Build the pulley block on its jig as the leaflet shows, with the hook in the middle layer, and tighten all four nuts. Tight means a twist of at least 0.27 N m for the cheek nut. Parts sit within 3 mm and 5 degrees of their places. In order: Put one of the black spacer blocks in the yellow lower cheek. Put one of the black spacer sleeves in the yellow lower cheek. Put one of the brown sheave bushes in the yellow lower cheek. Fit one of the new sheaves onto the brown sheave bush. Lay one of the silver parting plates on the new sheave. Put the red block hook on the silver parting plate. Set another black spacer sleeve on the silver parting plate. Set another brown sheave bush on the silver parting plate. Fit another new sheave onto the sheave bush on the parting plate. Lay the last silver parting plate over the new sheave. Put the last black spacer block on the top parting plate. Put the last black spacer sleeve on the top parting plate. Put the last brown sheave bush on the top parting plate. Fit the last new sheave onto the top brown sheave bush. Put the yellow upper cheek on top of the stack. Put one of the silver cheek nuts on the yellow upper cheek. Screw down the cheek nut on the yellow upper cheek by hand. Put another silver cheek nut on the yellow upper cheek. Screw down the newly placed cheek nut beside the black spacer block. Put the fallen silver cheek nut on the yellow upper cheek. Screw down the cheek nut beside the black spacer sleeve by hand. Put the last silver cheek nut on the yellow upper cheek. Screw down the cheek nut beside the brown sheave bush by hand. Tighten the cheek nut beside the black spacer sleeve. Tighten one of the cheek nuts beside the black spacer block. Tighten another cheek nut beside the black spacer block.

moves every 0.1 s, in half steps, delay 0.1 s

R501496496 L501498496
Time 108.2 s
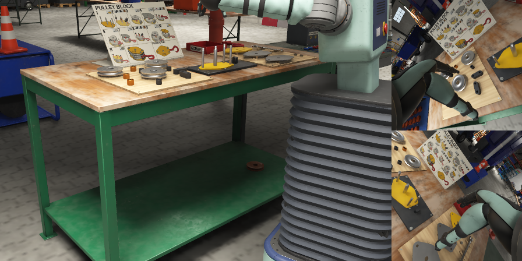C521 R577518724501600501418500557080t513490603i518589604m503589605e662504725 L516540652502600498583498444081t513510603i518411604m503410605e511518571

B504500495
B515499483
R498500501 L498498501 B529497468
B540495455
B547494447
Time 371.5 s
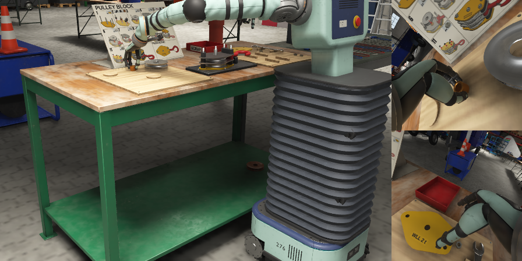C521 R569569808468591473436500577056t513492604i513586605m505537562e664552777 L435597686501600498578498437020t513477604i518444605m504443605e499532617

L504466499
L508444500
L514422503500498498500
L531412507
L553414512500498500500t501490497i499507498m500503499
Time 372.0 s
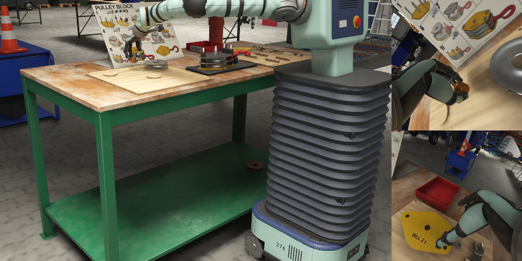C521 R569569808468591473436500577056t513492604i513586605m505537562e664552777 L436586686501600499578498438020t513477604i518444605m504444605e499527615

L570428516500498500500t501489497i499508498
L586446520500498500500t501487497m500504499
Re498500500 L593464522500496500500t501488497i499509498e507470487
L597478523499496498500
L599486523499498498500
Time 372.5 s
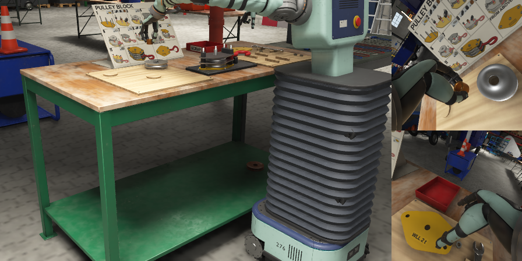C521 R569569808468591473436500577056t513492604i513586605m505537562e664552777 L456570691500600499580499440019t513476604i518444605m503444605e502516607

L599492523500498498500
L601494524500496498500
L603494524
L605496525499498498500
L605498525500496498500
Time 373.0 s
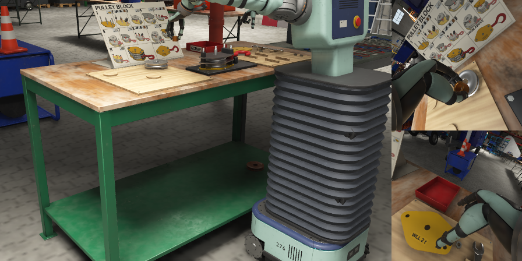C521 R569569808468591473436501577056t513492604i513586605m505537562e664552777 L483568697501600499582499443019t513476604i517444605m503444605e502514608

L605500525
L605502525499498498500
L601502524498498500500
L594502520500498500500e493496572
L579508514
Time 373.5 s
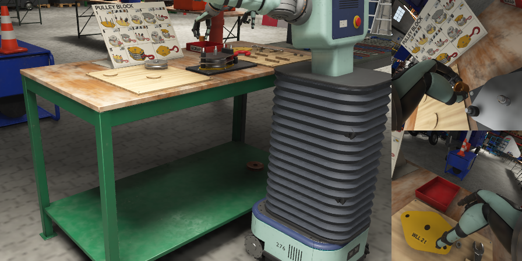C521 R569569809468591473436501577056t513492604i513586605m505537562e664552777 L513569704501600499584499445019t513476604i517444605m503444605e499514626

L553516508
L530516503
hold
L503500497
hold
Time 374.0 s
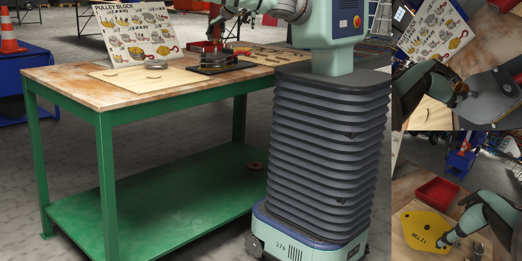C521 R569569809468591473436501577056t513492604i513586605m505537562e664552777 L523572706501600499584499445019t513476604i517444605m503444605e499515632

hold
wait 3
L499498498
hold
hold
L502496499
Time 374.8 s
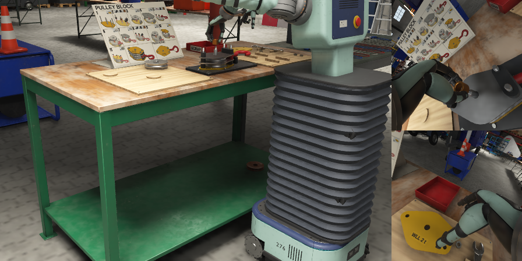C521 R569569809468591473436500577056t513492604i513586605m505537562e664552777 L523572706501600499584498445019t513476604i517444605m503444605e499515632

hold
L504500499
L505504497
L503508497
L502508499
L502508499
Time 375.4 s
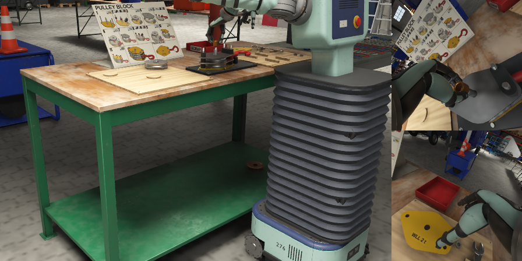C521 R569569809468591473436500577056t513492604i513586605m505537562e664552777 L524574706501600499584498445019t513476604i517444605m503444605e499516633

L502508499
L502506499
L502506499
L500508498
L500508498
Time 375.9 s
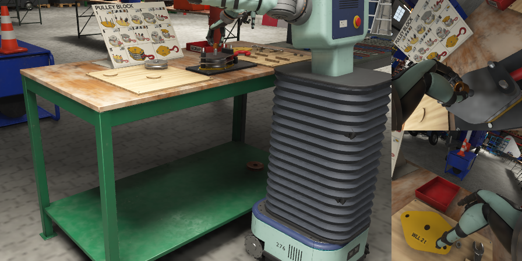C521 R569569809468591473436500577056t513492604i513586605m505537562e664552777 L524577706501600499584498445019t513476604i517444605m503444605e499518633

L502506499
L503506497
L503506497
L502506499
L502506500
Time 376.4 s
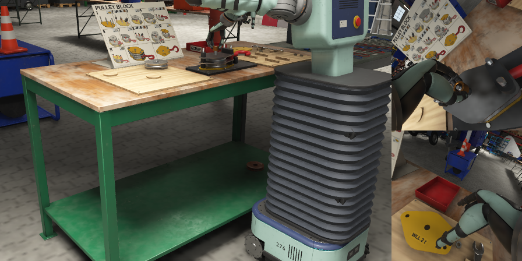C521 R569569809468591473436500577056t513492604i513586605m505537562e664552777 L524579706501600499584498445019t513476604i517444605m503444605e499520634

L502506499
L502508499
L502508499
L502508499
L502506499
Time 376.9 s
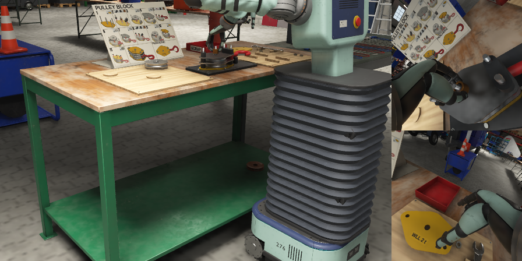C521 R569569809468591473436500577056t513492604i513586605m505537562e664552777 L524582706501600499584498445019t512476604i517444605m503444605e498522634

L502506499
L502506500
hold
L502500499
hold
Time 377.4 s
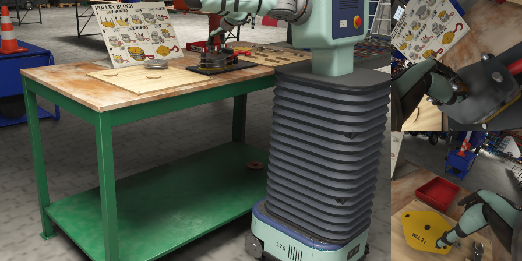C521 R569569808468591473436500577056t513492604i513586605m505537562e664552777 L524584706501600499584498445019t512476604i517444605m503444605e498523634

hold
Lt501494499i500505499m500502500
L502496499t500499500i500500501m500501500
L502492499t500501500i500499500m500499500
L500484498t500502500i500499500m500498500
L500464498i500498499m500498499
L494446499t500502500i500497500m500497500
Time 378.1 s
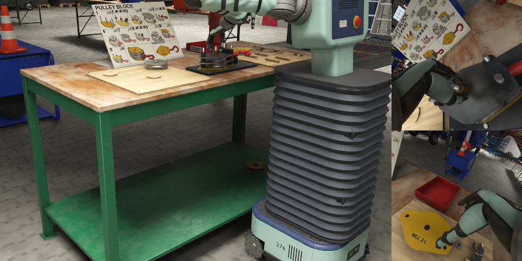C521 R569569809468591473436501577056t513492604i513586605m505537562e664552777 L524582706501600499584498445023t512478604i517443606m503442605e498522634

L463442493t501508500i500491500m500492500
L429450489500502500500t501514500i500487500m500487500
L408468489500504500500t501518500i500484500m500483500
L398486488500504500500t500519500i500482500m500482500
L396494490500504500500t500519499i500484499m500481500
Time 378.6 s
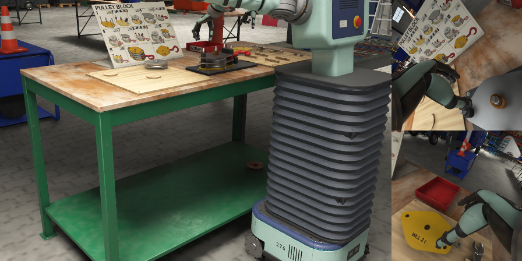C521 R570569808468591473436500577056t513492604i513586605m505537562e664552777 L507570704502600499583498444054t513493605i517427606m503427605e499515622

L395496492501504502500t500519496i500483496m500481497
L396498490501504502500t500518493i500483492m500482493
L394500488500504500500t499517491i500481490m501482490
L394508488500504500500t499516490i500484490m501486491
L396520490501504502500
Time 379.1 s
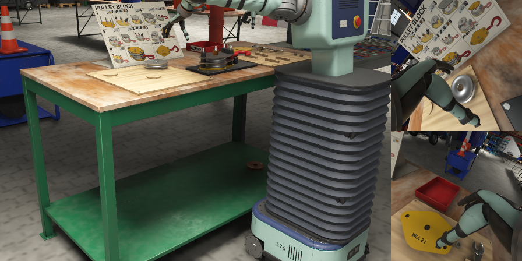C521 R569568808468591473436500577056t513492604i513586605m505537562e664552777 L474571702502600498580497440081t512523596i517397596m504396596e500517613

L404536490501504502500t501505495m500496497
L418548491t501502498
L448554494501502502500e493528523
L478552497e496522516
L495532497
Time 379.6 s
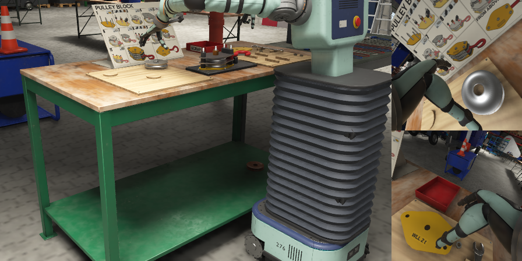C521 R569569809468591473436501577056t513492604i513586605m505537562e664552777 L456583700502600499578498438081t513528592i517393593m504392594e499523616

hold
hold
hold
hold
hold
L508510508
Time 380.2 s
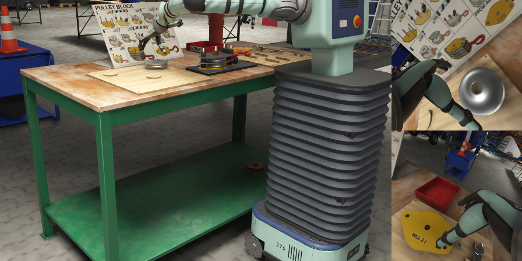C521 R569569809468591473436501577056t513492604i513586605m505537562e664552777 L455585700501600499578498438081t513528592i517393593m504392594e499525617

L515524516
L515538514
L514548509
L509542506500500500500
L506530501
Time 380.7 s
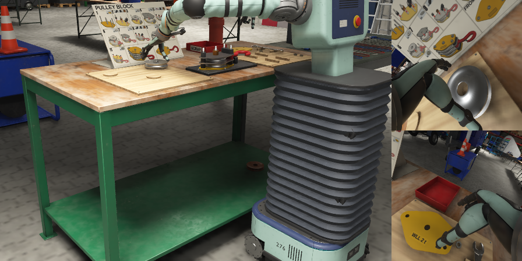C521 R569569809468591473436501577056t513492604i513586605m505537562e664552777 L458595703501600499578498438081t513528592i517393593m504392594e499529620

L504514501
hold
L502496499
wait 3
Lt500495504i500508505m500506504
Lt500490507i500513509m500512508
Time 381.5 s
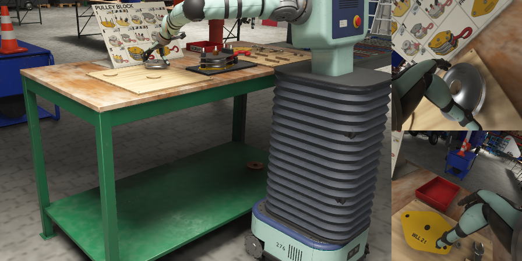C521 R569569809468591473436500577056t513492604i513586605m505537562e665552777 L458599704501600499578498438081t513528592i517394594m504393594e499531621

Lt500489508i500513509m500512509
Lt500493505i500513508m500512508
Lt500504497i500502500m500512505
Lt500501498i500509504m500501499
Lt500498500i500508503m500498498
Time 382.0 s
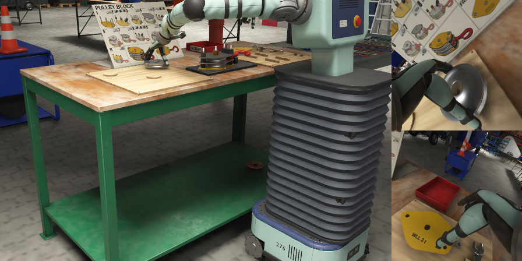C521 R569569809468591473436500577056t513492604i513586605m505537562e664552777 L458598704501600499578498438081t513524596i517404601m504407604e499531621

Lt500492504i500508504m500499499
Li500506503m500501501
Lm500502501
Lt500498500i500509503
Lt500499500i500510504m500502500
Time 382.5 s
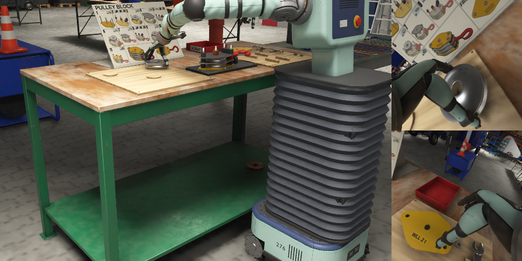C521 R570568808468591473436500577056t513492604i513586605m505537562e664552777 L458598704501600499578499438081t513520598i518403601m504406603e499531621

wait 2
L500498498
hold
L500496498i499507503
L502494499
L502492499
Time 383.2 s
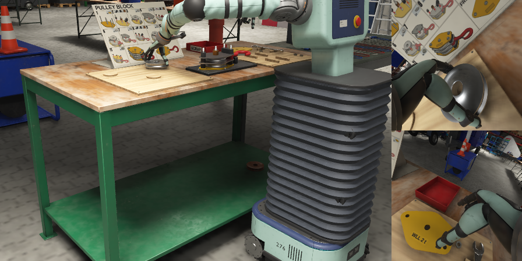C521 R569569809468591473436500577056t513492604i513586605m505537562e664552777 L458598704501600499578498438081t513520598i518404601m503406603e499531621

L502490499t499498501i499508503
L502490499
L500490498t499496502i500508503m500503501
L500488500t499494502i500509503m501506502
L502480500t499490503i500511504m501507502
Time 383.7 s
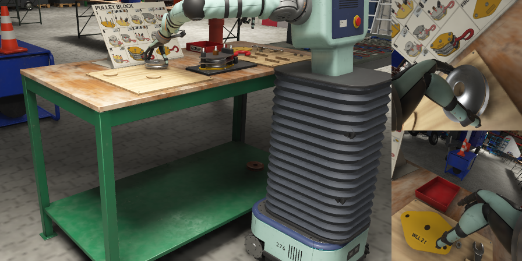C521 R569569809468591473436500577056t513492604i513586605m505537562e665552777 L458596703501600499578498438081t513519598i518406602m503407603e499531621

L502470499t499489504i499511504m501507502
L505456497t500490503i499514504m500506501
L511438498t501490503i500511502m499507501
L529426501t501491502i500509501
L499516498t501490502i500506501m500506501
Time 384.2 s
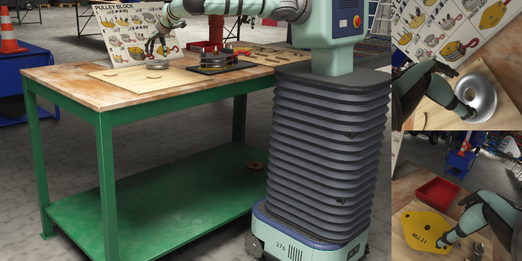C521 R569569808468591473436500577056t513492604i513586605m505537562e665552777 L460585703501600499578498438073t513505603i517423607m504416605e499526619

Lt500487503m500504500
Lt500484503i500503500m500503500
Lt500486502i500503500m500502500
Lt500489501i500503500m500502500
Lt500519498i501486498m500493500
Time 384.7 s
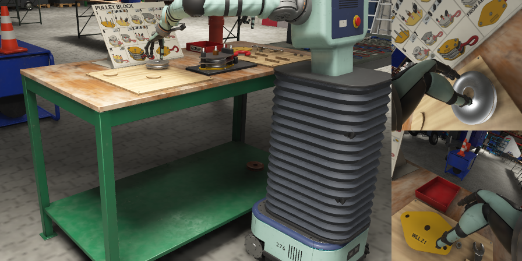C521 R569569808468591473436501577056t513492604i513586605m505537562e665552777 L458589703501600499578498438047t513486607i517429608m504422606e499527619

hold
hold
L499486494t500509498i500494499m500496500
L497476487t500509497i500492497m500492498
L495478478t500513494i500487494m500487495
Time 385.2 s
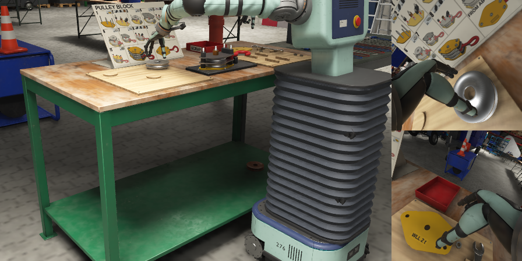C521 R569569809468591473436501577056t513492604i513586605m505537562e664552777 L458588703501600499578498438080t513507604i518414605m503414606e499527619

L494484474t500516491i500483490m500483491
L496490483t499517489i500481487m500484489
L499496494i500488490
Lt500506495
Lm500498499
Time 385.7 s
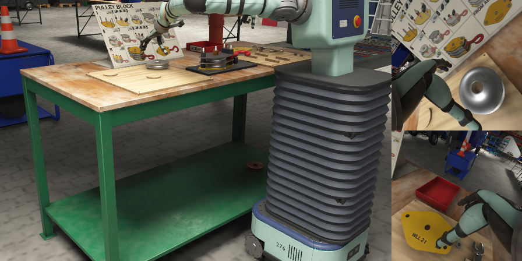C521 R569569808468591473436500577056t513492604i513586605m505537562e664552777 L457585699501600499578498438081t512528592i518394592m503393593e499525615

L504498501i500499500
L511508507
L515522514
L515538516
L511548513
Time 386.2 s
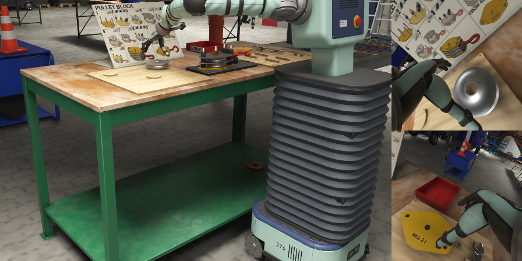C521 R569568808468591473436500577056t513492604i513586605m505537562e664552777 L458589701501600499578498438081t513528592i518393592m503392594e499526617

L507542506
L504528499
L503512497
hold
hold
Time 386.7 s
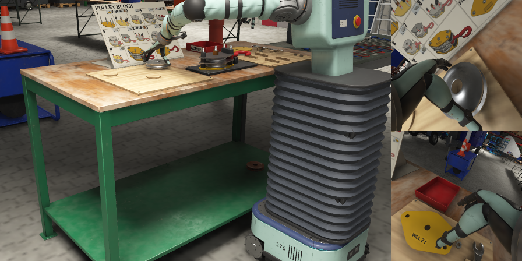C521 R569568808468591473436500577056t513492604i513586605m505537562e665552777 L459598702501600499578498438081t513528592i518393592m503392594e499532619

hold
L502498500t500495504i500507505m500506504
Lt500490507i500513508m500512508
Lt500489508i500513509m500512509
Li500512508m500512508
Lt500504498i500503502m500512505
